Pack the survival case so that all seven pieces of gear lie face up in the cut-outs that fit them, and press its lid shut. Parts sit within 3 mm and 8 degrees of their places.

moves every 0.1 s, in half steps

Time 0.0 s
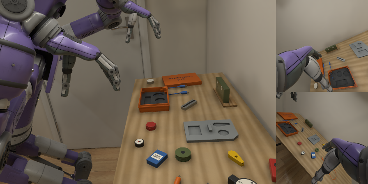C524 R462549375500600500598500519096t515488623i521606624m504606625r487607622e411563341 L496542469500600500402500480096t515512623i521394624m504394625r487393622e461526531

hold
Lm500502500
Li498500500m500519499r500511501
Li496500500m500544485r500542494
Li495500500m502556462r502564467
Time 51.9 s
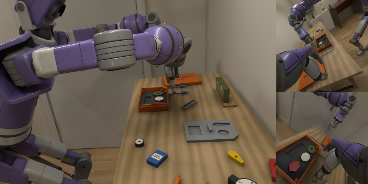C524 R520594468500600500497500600064t515493624i515600626m506544574r490540566e478532388 L510589535500600500496500600022t516479625i515428626m507457574r490460566e441550568

R518504484500534500500
R518502484500534500500
R521502481500534500500e491476490
R519502481500534500500
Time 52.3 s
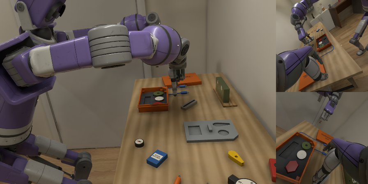C524 R524594464500600500523500597064t515493624i515600626m506544574r490540566e476528385 L510589535500600500496500600022t516479625i515428626m507457574r490460566e441551568

R519500481500534500500
R520500483499534498500e491482492
R519502481499534498500e493490492
R519502481500534500500e493492492
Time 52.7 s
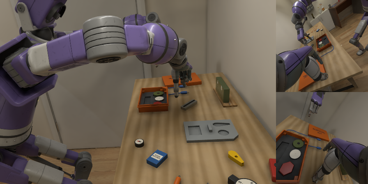C524 R529595460500600500547500588064t515493624i515600626m506544574r490540566e474525383 L510589535500600500496500600022t516479625i515428626m507457574r490460566e441551568

R521502481500534500500e496494495
R519502481500534500500e497494497
R518504484500534500500e499498498
R517510486500532500500e502504499
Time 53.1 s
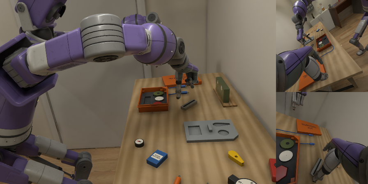C524 R532595456500600500565500576064t515493624i515600626m506544574r490540566e473524382 L510589535500600500496500600022t516479625i515428626m507457574r490460566e441551568

R512520492500522500500e504516499
R505530494500510500500e505528496
R503534497498504501500e505532494
R504532499
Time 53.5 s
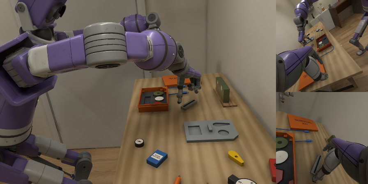C524 R535600455500600500575500566064t515493624i515600626m506544574r490540566e474528381 L510589535500600500496500600022t516479625i515428626m507457574r490460566e441551568

R501532497
R502526499
R500520500
R500514500
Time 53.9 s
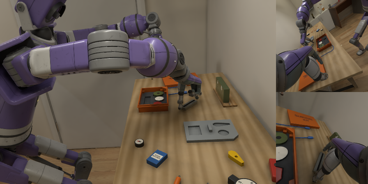C524 R535607454500600500575501566064t515493624i515600626m506544574r490540566e475532382 L510589535500600500496500600022t516479625i515428626m507457574r490460566e441551568

hold
R500504500
hold
hold
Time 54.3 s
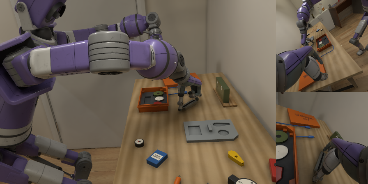C524 R535608454500600500575501566064t515493624i515600626m506544574r490540566e476532382 L510589535500600500496500600022t516479625i515428626m507457574r490460566e441551568

hold
Rt500505500i500497500
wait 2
Rt500504500i500497500
Rt500505500i500496500
hold
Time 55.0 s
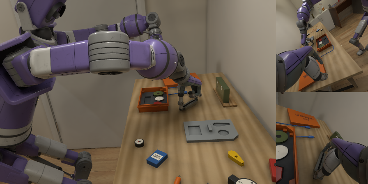C524 R535608454500600500575501566054t515500625i515594626m506544574r490540566e476532382 L510589535500600500496500600022t516479625i515428626m507457574r490460566e441551568

Rt500504500i500497500
Rt500504500i500497500
Rt500501500i500497500
Rt500503500i500498500
Rt500508501i500493501m500500498r500500498
Rt501514500i501489501m500500497r500500497
Ri501488501m500500497
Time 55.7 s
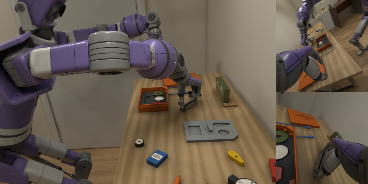C524 R535608454500600500575501566048t515505625i515591626m506544572r490540564e476532382 L510589535500600500496500600022t516479625i515428626m507457574r490460566e441551568

Rm500500497r500500497
Rt500512500i501487500m500500497r500500497
Rm500500497
Rm500500497r500500497
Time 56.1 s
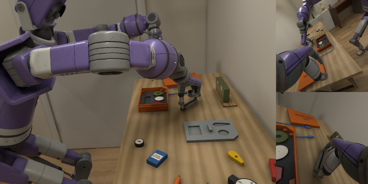C524 R535608454500600500575500566047t515505625i515591626m506544569r490540561e476532382 L510589535500600500496500600022t516479625i515428626m507457574r490460566e441551568

hold
R500498500m500500497r500501497
R500494500
R500488500i500488501m500500497r500501498
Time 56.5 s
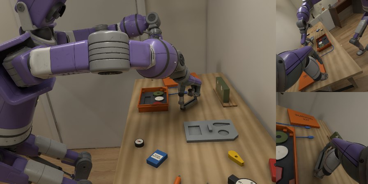C524 R535607454500600500575501566048t515505625i516591626m506544565r490541557e475532382 L510589535500600500496500600022t516479625i515428626m507457574r490460566e441551568

R500482500
R502478499
R501476497t501512500m500501499r500501499
R499476498
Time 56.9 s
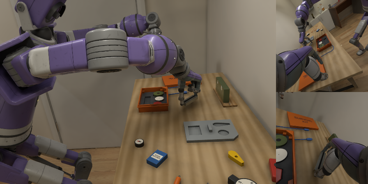C524 R535602454500600500575500566048t515505625i515591626m506544563r490542556e475531381 L510589535500600500496500600022t516479625i515428626m507457574r490460566e441551568

R499480498
R500488500
hold
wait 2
R500498500
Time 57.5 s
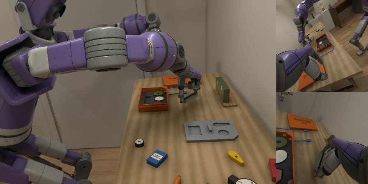C524 R535600454500600500575501566048t515505625i515591626m506545563r490543556e474530381 L510589535500600500496500600022t516479625i515428626m507457574r490460566e441551568

R498496501
R494490502500498500500
R489482505500494500500
R480476508500488500500
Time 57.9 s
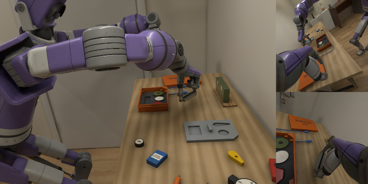C524 R534598455500600500574500567048t515505625i515591626m506545563r490543556e474529380 L510589535500600500496500600022t516479625i515428626m507457574r490460566e441551568

R470476511500482500500
R457482516500476500500e489490487
R448490521500470500500
R439492525500468500500
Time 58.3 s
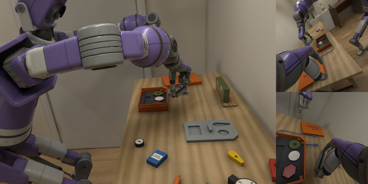C524 R525594458500600499561500579048t515505625i515591626m506545563r490543556e472527378 L510589535500600500496500600022t516479625i515428626m507457574r490460566e441551568

R437494526501468502500
R435498527501466502500
R435500527500466500500e499500498
R441500525500468500500
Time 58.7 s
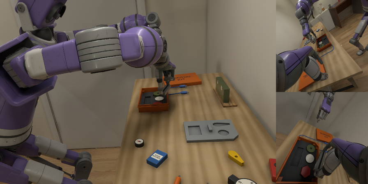C524 R513593463500600500542500591048t515505625i515591626m506545563r490543556e471528376 L510589535500600500496500600022t516479625i515428626m507457574r490460566e441551568

R441498525501466502500
R443502520501468502500
R449506518501470502500
R457514516500476500500
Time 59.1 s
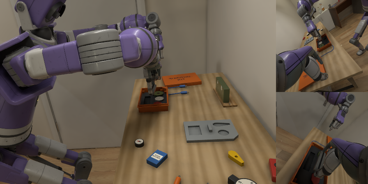C524 R499593469500600500517500599048t515505625i515591626m506545563r490543556e472530377 L510589535500600500496500600022t516479625i515428626m507457574r490460566e441551568

R468522510500484500500e504504507
R481524506
R490524503501498502500
R496522501
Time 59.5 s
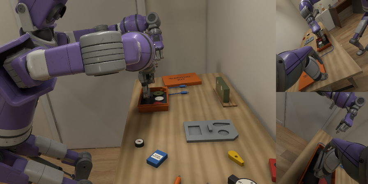C524 R494598470500600500509500600048t515505625i515591626m506545563r490543556e473531378 L510589535500600500496500600022t516479625i515428626m507457574r490460566e441551568

R498522501
R501516502
R503512501
hold
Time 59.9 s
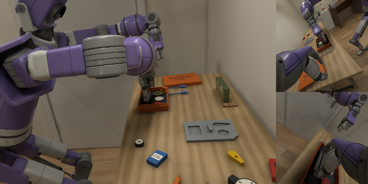C524 R494602471500600500509500600048t515505625i515591626m506545563r490543556e474533378 L510589535500600500496500600022t516479625i515428626m507457574r490460566e441551568

R500502500
hold
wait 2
R500502500
R498504501
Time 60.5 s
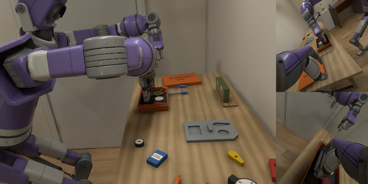C524 R494603471500600500509500600048t515505625i515591626m506545563r490543556e474533378 L510589535500600500496500600022t516479625i515428626m507457574r490460566e441551568

R498506501
R500506500
R500506500
R500506500
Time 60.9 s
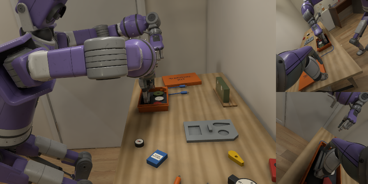C524 R494604471500600500509500600048t515505625i515591626m506545563r490543556e474534379 L510589535500600500496500600022t516479625i515428626m507457574r490460566e441551568

R500506500
R500506500
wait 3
Rt500506500i500494500
Rt500499500i500499500
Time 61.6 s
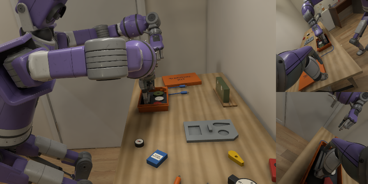C524 R494605471500600500509500600048t515505625i515591626m506545563r490543556e474534379 L510589535500600500496500600022t516479625i515428626m507457574r490460566e441551568

Ri500501500
Rt500498500i500502500
Rt500498500i500502500
Rt500498500i500503500
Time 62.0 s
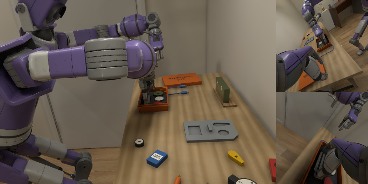C524 R494605471500600500509500600052t515502625i515593626m506545563r490543556e474534379 L510589535500600500496500600022t516479625i515428626m507457574r490460566e441551568

Rt500494500i500504500m500499504r500499504
Rt500494500m500498507r500499505
Ri500502500m500499509r500499505
Rr500499506
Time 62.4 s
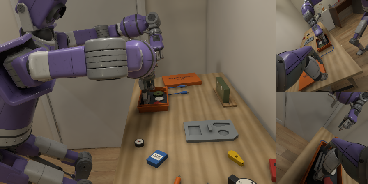C524 R494605471500600500509500600059t515497625i515597626m506543568r490541560e474534379 L510589535500600500496500600022t516479625i515428626m507457574r490460566e441551568

Rm500501504r500499505
Rm500500502r500499504
Rm500500502
hold
hold
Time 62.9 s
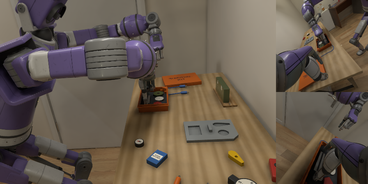C524 R494605471500600500509500600060t515496625i515598626m506543574r490540566e474534379 L510589535500600500496500600022t516479625i515428626m507457574r490460566e441551568

hold
R500498500
R500492500
R502484499
R503474497
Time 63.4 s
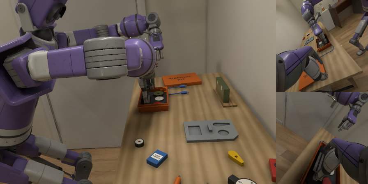C524 R494603471500600500509500600060t515496625i515598626m506543574r490540566e474534378 L510589535500600500496500600022t516479625i515428626m507457574r490460566e441551568

R506466492500502500500
R513460481500510500500e486478483
R521460473500518500500
R530468463500526500500
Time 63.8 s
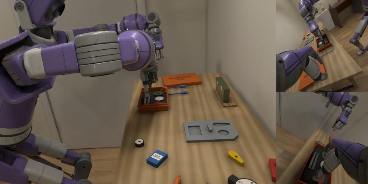C524 R497594466500600500519500598060t515496625i515598626m506543574r490540566e471530375 L510589535500600500496500600022t516479625i515428626m507457574r490460566e441550568

R534482456500532500500
R536490455500532500500
R536496453500534500500e478490476
R534500454500534500500
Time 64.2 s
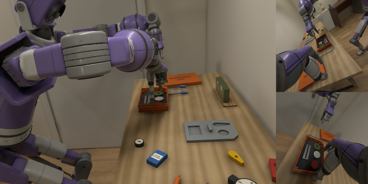C524 R505593456500600501543500590060t515496625i515598626m506543574r490540566e466528368 L510589535500600500496500600022t516479625i515428626m507457574r490460566e441551568

R531498457499532498500
R534498456497534499500
R536500455498534501500
R536500455500532500500e486516481
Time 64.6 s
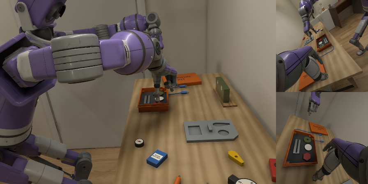C524 R512592446500600500564500577060t515496625i515598626m506543574r490540566e462528364 L510589535500600500496500600022t516479625i515428626m507457574r490460566e441551568

R536500453500534500500
R538502453500534500500
R539500456499532498500
R536502455498534501500
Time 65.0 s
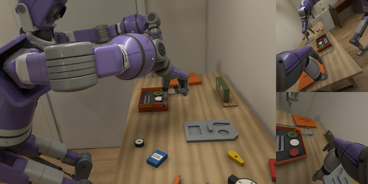C524 R520593436500600500581500559060t515496625i515598626m506543574r490540566e459531361 L510589535500600500496500600022t516479625i515428626m507457574r490460566e441551568

R532500456500532500500
R532502454499534498500
R532502454499534498500
R534500456498532501500
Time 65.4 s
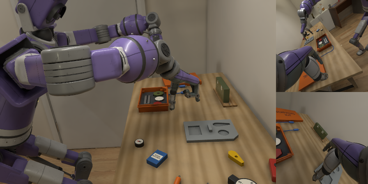C524 R528593426500600500593500536060t515496625i515598626m506543574r490540566e458532359 L510589535500600500496500600022t516479625i515428626m507457574r490460566e441551568

R534500456498532501500e503494503
R534500456500532500500
R536500455500534500500
R535504458500534500500
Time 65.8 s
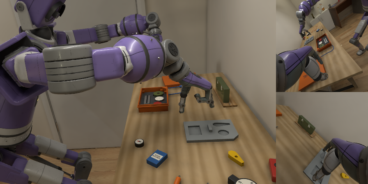C524 R535593416499600500599501512060t515496625i515598626m506543574r490540566e459532360 L510589535500600500496500600022t516479625i515428626m507457574r490460566e441551568

R534502462499532498500
R529506466497526499500
R523512472498520501500
R515514481500514500500
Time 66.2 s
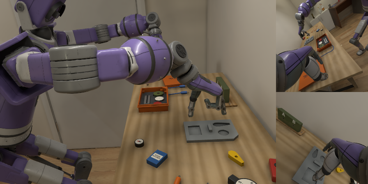C524 R541595409499600500600501493060t515496625i515598626m506543574r490540566e461532361 L510589535500600500496500600022t516479625i515428626m507457574r490460566e441551568

R508514487
R504510492499502498500
hold
hold
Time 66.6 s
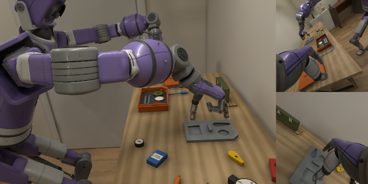C524 R542596408500600500600500491060t515496625i515598626m506543574r490540566e461533361 L510589535500600500496500600022t516479625i515428626m507457574r490460566e441551568

R500500500
Rt500499500i501502500m500500504
Rt500497500i504504500m499505523
Rt500494499i507506499m498528544
Rt500494499i507505499m499552545
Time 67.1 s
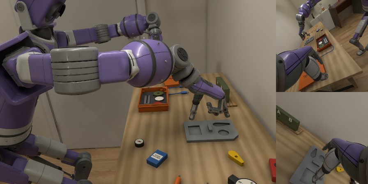C524 R542597408500600500600500492073t515491624i520602625m504555608r490540566e461533361 L510589535500600500496500600022t516479625i515428626m507457574r490460566e441551568

Rt500495499i505504499m499553528
Rm502539508
Rm502519500
hold
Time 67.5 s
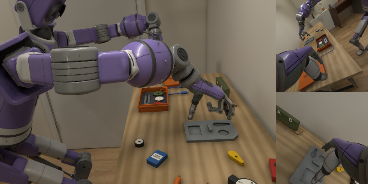C524 R542596408500600500600500492096t515488623i523605624m505604626r490540566e461533361 L510589535500600500496500600022t516479625i515428626m507457574r490460566e441551568

hold
Rt500509502i500496501m500495500
R502502499t500515502i500491501m500489500
Rt500516501i500488501m500488500e501492504
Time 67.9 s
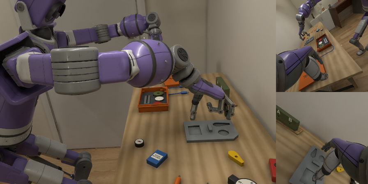C524 R542597408500600500600500492086t515498625i523599626m506599625r490540566e461533361 L510589535500600500496500600022t516479625i515428626m507457574r490460566e441551568

Rt500512500i500488500m500488500
Rt500510500i500489500m500488500
Rt500512500i500490500m500488500
Rt500514500i500489500m500488500
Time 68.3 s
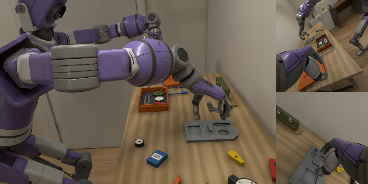C524 R542597408500600500600500492057t515512625i523585626m506584625r490540566e461532362 L510589535500600500496500600022t516479625i515428626m507457574r490460566e441551568

Rt500512500i500489500m500488500
Rt500509500i500489500m500488500
Rt500509500i500488500m500488500
Rt500501499i500498499m500499499
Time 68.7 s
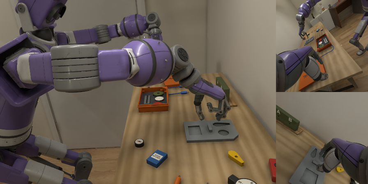C524 R542597408500600500600500492031t515524625i523571626m506570625r490540566e461532362 L510589535500600500496500600022t516479625i515428626m507457574r490460566e441551568

Rt500499500i500498500m500499500
Rt500502500i500496500m500497500
Rt500505500i500496500m500496500
Rt500501500i500499500m500499500
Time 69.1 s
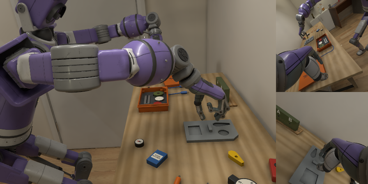C524 R542597408500600500600500492028t515525625i523568626m506568625r490540566e461532362 L510589535500600500496500600022t516479625i515428626m507457574r490460566e441551568

Rt500501500i500499500m500499500
Rt500505499i500496500m500497500
R498504501t500501500i500499500m501500500
R498510501i500499500m500499500
R500514500t500498500
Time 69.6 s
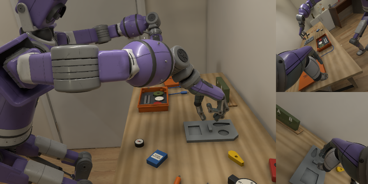C524 R542598408500600500600500492024t515528624i523566626m507567625r490540566e461533362 L510589535500600500496500600022t516479625i515428626m507457574r490460566e441551568

R500516500
R500520500
R500520500
R502516499
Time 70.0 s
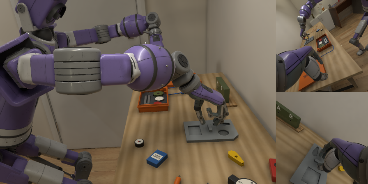C524 R542601408500600500600500492024t515527624i523566626m506566625r490540566e462534362 L510589535500600500496500600022t516479625i515428626m507457574r490460566e441551568

R500516500
R500514500
R500510500
R500508500
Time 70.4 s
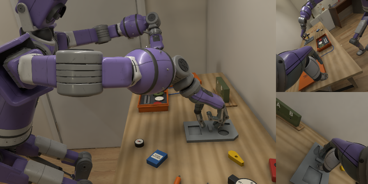C524 R542604408500600500600500492025t515527624i523566626m506566625r490540566e462535362 L510589535500600500496500600022t516479625i515428626m507457574r490460566e441551568

R500506500
R500504500
hold
hold
